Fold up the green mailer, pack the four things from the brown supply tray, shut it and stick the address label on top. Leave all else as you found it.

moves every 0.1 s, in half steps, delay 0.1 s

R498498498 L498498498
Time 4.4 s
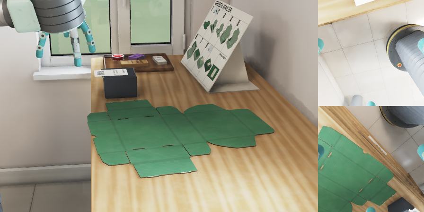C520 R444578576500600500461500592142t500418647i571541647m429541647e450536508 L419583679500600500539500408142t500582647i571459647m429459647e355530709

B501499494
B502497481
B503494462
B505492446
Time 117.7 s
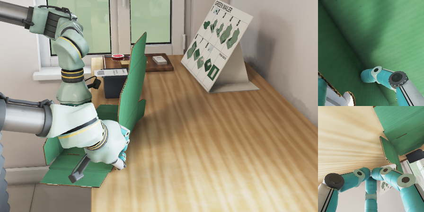C520 R479618512525558577460433563003t500490647i508505646m492505647e403560440 L444634578500600501599500489043t500492637i530479650m463477648e424573645

L499498485500474500500
L497498485500474500500
L498498483500472500500e502502482
L500498484500472500500e502498480
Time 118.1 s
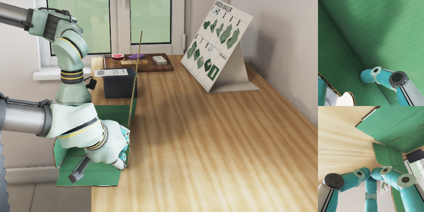C520 R479618512525558577460433563003t500490647i508505646m492505647e403560440 L444634575500600500600500504043t500492637i530479650m463477648e424574643

L500496484500474500500
L501498488500478500500
L498498491500484500500
hold
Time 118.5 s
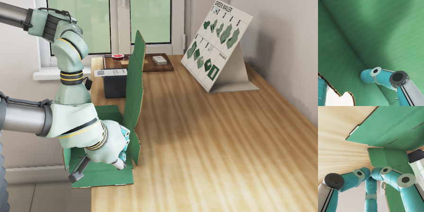C520 R479618511525558577460433563003t500490647i508505646m492505647e403560440 L444634572499600500598501519043t500492637i530479650m463477648e425574640

L498498500
hold
L498498502500498500500
hold
L498498502
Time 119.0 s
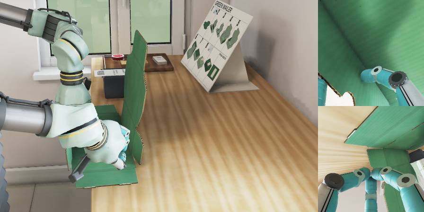C520 R479618512525558577460433563003t500490647i508505646m492505647e403560440 L444634572499600500598500521043t500492637i530479650m463477648e425574639

Lt500514510m501503499
Lt500515510m500504498
Lt500511506m499505498
Lt500507502m500502499
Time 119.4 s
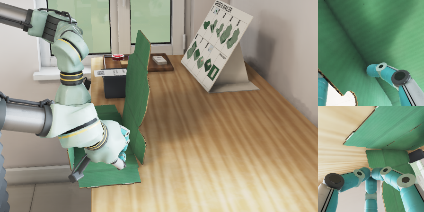C520 R479618512525558577460433563003t500490647i508505646m492505647e403560440 L444634572499600500598501522037t500504645i530483650m464480647e425574639

Lt500507501m501499500
hold
Lt500509502
Lt500511503
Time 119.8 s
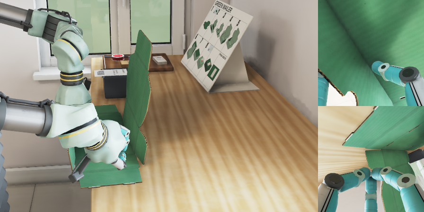C520 R479618512525558577460433563003t500490647i508505646m492505647e403560440 L444634572499600500598501522041t500511647i530484650m464480646e424574639

Lt500512503
Lt500512503
Lt500512502
Lt500511501
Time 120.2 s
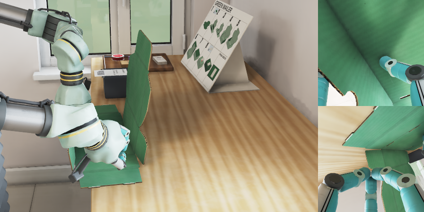C520 R479618512525558577460433563003t500490647i508505646m492505647e403560440 L444634572499600500598501522051t500526650i530484650m464480646e425574639

Lt500510501
Lt500510500
Rt500499500i502501500m499501500 Lt500510500
R495494505496500501500t500490500i509505500m491505500 L494494501t500510500
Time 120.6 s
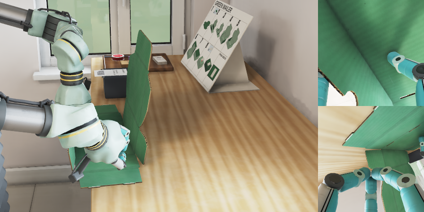C520 R479618512525558577460433563003t500490647i508505646m492505647e403560440 L444634572499600500598501522060t500539651i530484650m464480646e425574639

R490492506493500503500t500482500i516509500m484509500 L489490502t500510499
R486488509488502508500t500476499i521512500m479512500 L482478500t500509499
R479486510483504511500t500474499i524514500m476514500 L478466499t500501498
R477480511481504512500t500473500i525514500m475514500 L478448499t500495498
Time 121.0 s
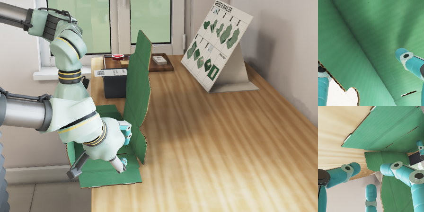C520 R478617512524562575462435566042t500469647i525514646m475514647e403558440 L443632572499600500598500522068t500551650i530484650m464480646e425574639

R475478511479504514500t500473500i525514500m475514500 L484432500
R473478510479504514500t500474500i525514500m475514500 L491424504500498500500t500495498
R473480510479504514500t500474500i524514500m476514500 L498422508500496500500t500496498
R473482512479504514500t500479500i520512499m480512499 L512434521500486500500
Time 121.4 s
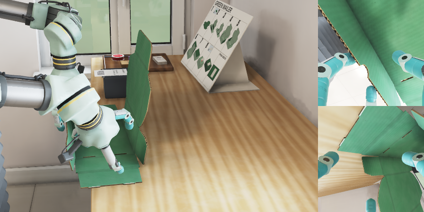C520 R474615513520572566469441574112t500435647i555532647m445532647e404552440 L440621572500600500597500522063t500544648i530484650m464480646e426568640

R473484512477504513500t500488500i512507499m488507499 L525452534500476500500
R471484512477504513500t500494499 L541470546500466500500
R470488514477502513500 L550480552500462500500
R472492516479502514500t500499500 L554492553500458500500
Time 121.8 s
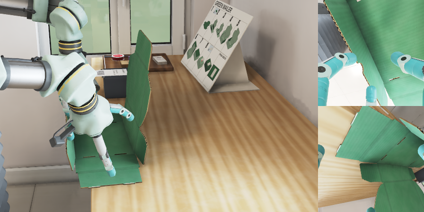C520 R469613515516581556475449582142t500418647i571541646m429541646e405547441 L445614577500600500594500535062t500542647i530484650m464480646e427562644

R473496521479502514500 L554504551500458500500
R472500523478504516500 L551518546500460498500
R472502525478504516500 L548528541500464498500
R472504525479504514500 L536544531500472498500
